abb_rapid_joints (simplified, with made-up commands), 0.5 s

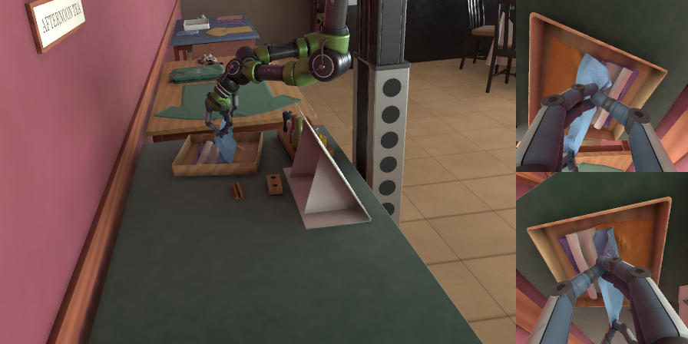R joints -6 -20 106 -18 -43 -147, 422 -201 144, 13 7 -99, -95 29 -10, 0, tips 0 -4 146, 12 0 145, -12 5 147. L joints -40 -1 88 -36 -54 -121, 466 -28 141, 12 -7 -99, 99 8 12, 0, tips 0 -3 143, 12 -14 147, -12 -15 144. Torso joints 840. Base. Camera 467 1622 743, -7 -90 -42, -99 11 -7
T_ROB_R: MoveAbsJ [-6.1,-20.0,106.4,-17.9,-42.9,-146.9], v10, fine, tool0;
T_ROB_R: g_MoveTo 0.0;
T_ROB_R: Set_thumb [0.0,-4.4,145.5];
T_ROB_R: Set_index [11.5,0.4,145.0];
T_ROB_R: Set_middle [-11.5,5.1,147.0];
T_ROB_L: MoveAbsJ [-39.7,-0.7,88.1,-35.6,-53.7,-121.2], v10, fine, tool0;
T_ROB_L: g_MoveTo 0.0;
T_ROB_L: Set_thumb [0.0,-3.1,142.6];
T_ROB_L: Set_index [11.5,-13.8,146.5];
T_ROB_L: Set_middle [-11.5,-15.1,144.1];
Set_torso [840.3];
Set_base [0.0,0.0,0.0];

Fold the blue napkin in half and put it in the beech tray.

T_ROB_R: MoveAbsJ [-5.8,-19.3,114.1,-15.1,-52.5,-151.2], v80, fine, tool0;
T_ROB_R: Set_thumb [0.0,15.5,134.2];
T_ROB_R: Set_index [11.5,-10.9,138.8];
T_ROB_R: Set_middle [-11.5,-11.1,138.9];
T_ROB_L: MoveAbsJ [-39.1,-0.2,95.0,-31.4,-60.6,-127.4], v80, fine, tool0;
T_ROB_L: Set_thumb [0.0,-15.3,134.9];
T_ROB_L: Set_index [11.5,2.1,140.4];
T_ROB_L: Set_middle [-11.5,-8.3,141.8];
